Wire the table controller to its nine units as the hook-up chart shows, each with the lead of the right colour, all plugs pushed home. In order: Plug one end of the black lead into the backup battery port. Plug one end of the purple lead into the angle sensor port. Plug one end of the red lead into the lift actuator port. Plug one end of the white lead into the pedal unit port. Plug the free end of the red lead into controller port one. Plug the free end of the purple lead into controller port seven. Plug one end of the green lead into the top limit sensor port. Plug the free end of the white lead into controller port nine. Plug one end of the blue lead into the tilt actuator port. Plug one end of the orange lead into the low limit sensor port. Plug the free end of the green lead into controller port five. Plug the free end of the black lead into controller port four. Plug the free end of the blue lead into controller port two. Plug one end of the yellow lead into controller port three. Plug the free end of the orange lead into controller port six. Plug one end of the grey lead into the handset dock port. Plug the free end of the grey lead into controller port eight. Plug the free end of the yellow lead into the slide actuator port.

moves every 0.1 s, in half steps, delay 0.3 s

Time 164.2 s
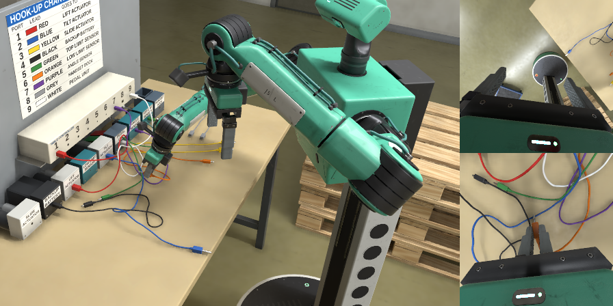C534 R449771609466593512535501594011e504730688 L505646474500600500473500596110e578632433

R488510505
R471524510
R464532512
R459532513499500502500
R456530513
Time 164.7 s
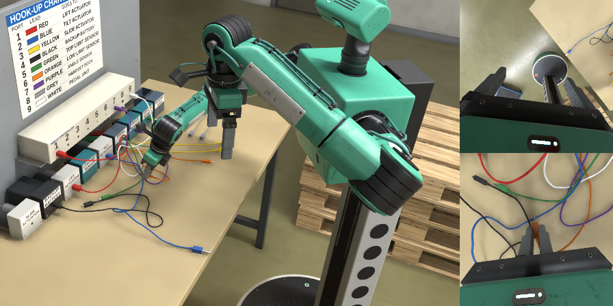C534 R446774610466593512535501594011e504730687 L505646474500600500473500596110e578632433

R455528515
R453522516
R451518519
R449512521
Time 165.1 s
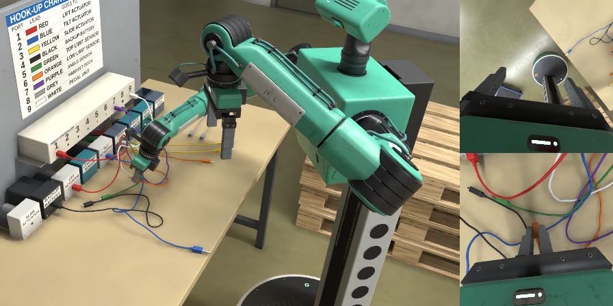C534 R437780612466593511535501594011e504731686 L505646474500600500473500596110e578632433

R448506522
R447502521
R448502519e481488485
R448500519
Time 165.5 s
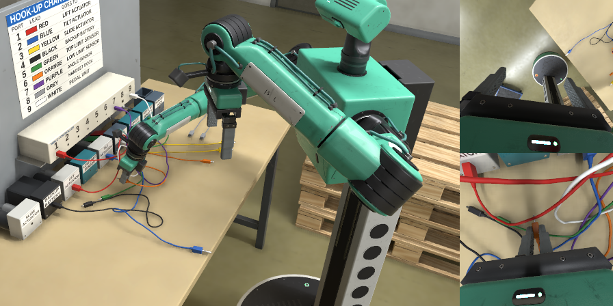C534 R426784616466593511535501594011e503731684 L505646474500600500473500596110e578632433

R449498521
R458498520
R467498515
R477498509
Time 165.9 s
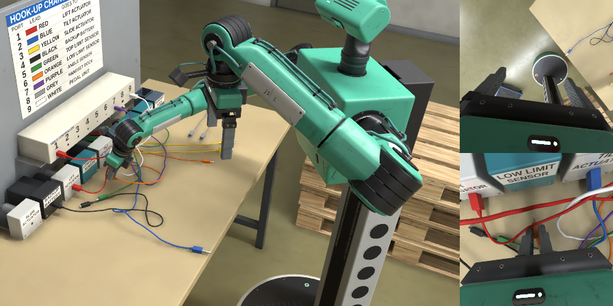C534 R414785621466593511535502594011e499728681 L505646474500600500473500596110e578633433

R486498507
R495498503
hold
R502498501
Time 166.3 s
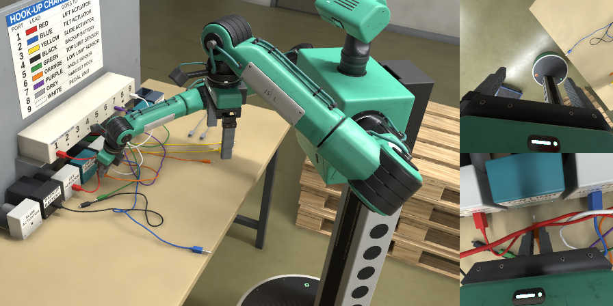C534 R407785623466593511535502594011e497727678 L505646474500600500473500596110e578632433

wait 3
R496498505498500499500
R489496507500500497500
R489496507
R491498505
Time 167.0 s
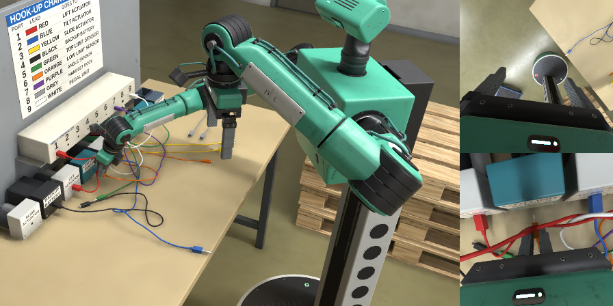C534 R406785624466593511535502594011e496727678 L505646474500600500473500596110e578632433

R491498505
R489498507
R488498505
R488496505
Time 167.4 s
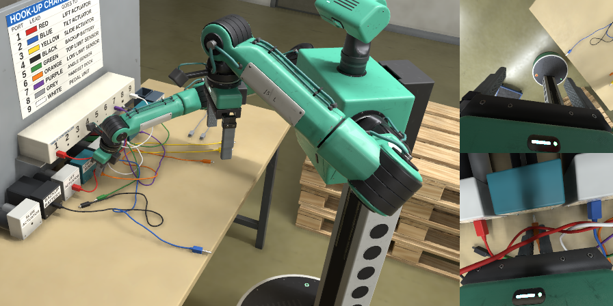C534 R403785625467594511535501594011e495726676 L505646474500600500473500596110e578632433

R485496506
R485496506
R488496505
R486496507
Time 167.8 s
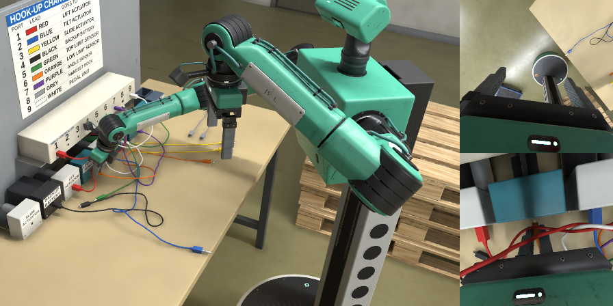C534 R401785626468594511535501594011e494726675 L505646474500600500473500596110e578632433

R488496505
hold
R500496500
R506496499
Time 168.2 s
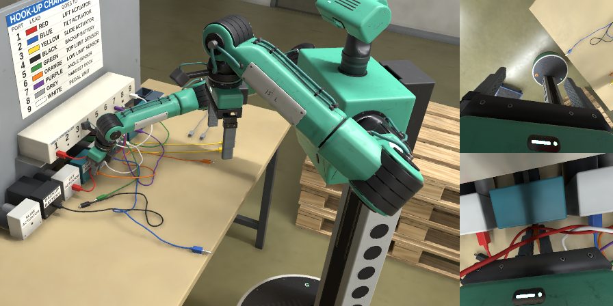C534 R400785627469594511535501594011e494725674 L505646474500600500473500596110e578632433

R507496498500500503500
hold
hold
hold
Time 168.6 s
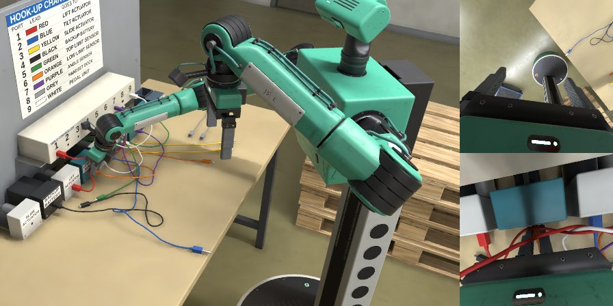C534 R400785627468594511535501594011e494726675 L504646474500600500473500596110e578633433

R506496499500500500514
R506496499500500500513
hold
hold
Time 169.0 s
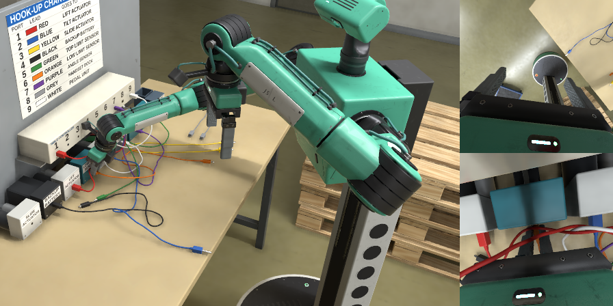C534 R400785627467594511535501594011e494726675 L504646474500600500473500596110e578632433

R504498498
R518488494
R534480489500498500500
R547476487500488500500e510494529
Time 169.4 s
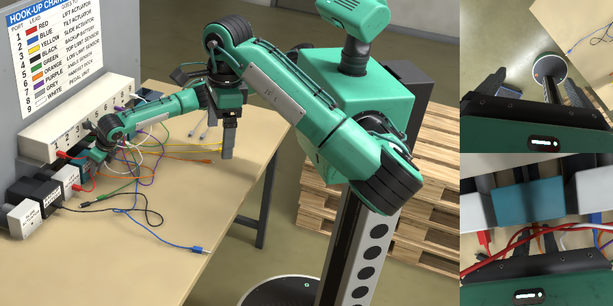C534 R400785627467594511535501594024e494726675 L505646474500600500473500596110e578632433

R552478483500478500500
R547488487500466500500
R537496489501456498500
R530496491500454497500
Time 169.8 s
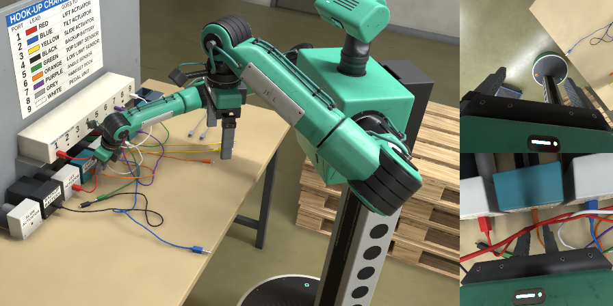C534 R407782624466594510532501595024e496725680 L505646474500600500473500596110e578632433

R530496491498452499500
R530496491500452500500
R530496491500454500500
R532496490500454500500
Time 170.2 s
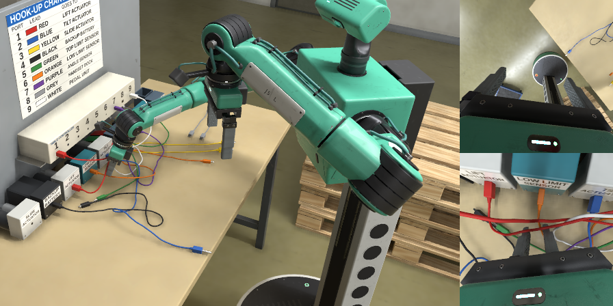C534 R415780621465594500502500600024e500724688 L505646474500600500473500596110e578632433

R532498490500454500500
R527500486500454500500
R523504485500456500500e499490507
R518506484498464499500e496492502
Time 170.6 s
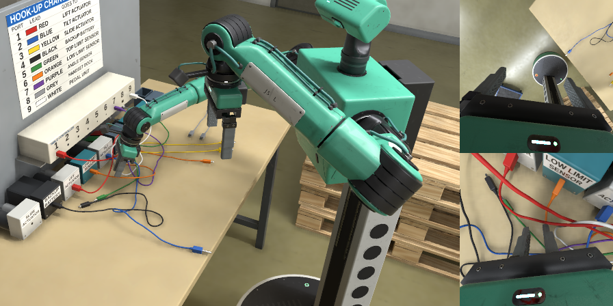C534 R422780619467594488466500594024e503722694 L505646474500600500473500596110e578632433

R512506489498476499500
R507504495500488500500
hold
hold
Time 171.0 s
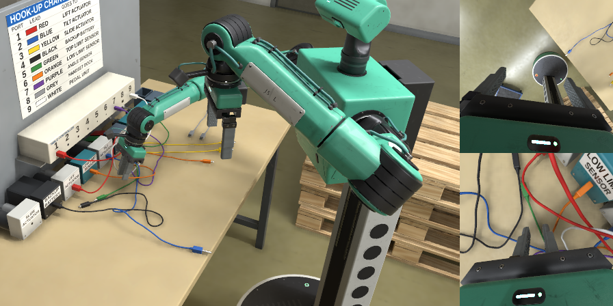C534 R426781615473594478437500578024e504720697 L505646474500600500473500596110e578632433

R494508495505500494497
R485522490512498489507
R488536490515498484500
R495544496515500484500
